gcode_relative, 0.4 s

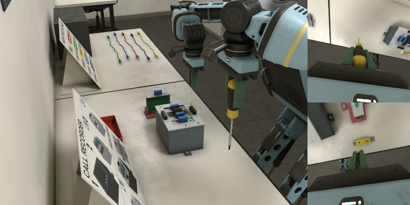R 358 -172 125, 0 1 -100, 1 -100 -1, 8. L 435 312 312, 0 0 -100, 1 -100 0, 29. Base. Camera 794 965 702, -20 -85 -48, -97 25 -4

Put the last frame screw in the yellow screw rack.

T1 G91 G1 X-1.5 Y-1.9 Z-67.0 A0.0 B0.0 C0.0 S5.7
T2 G91 G1 X0.0 Y0.0 Z0.0 A0.0 B0.0 C0.0 S0.0
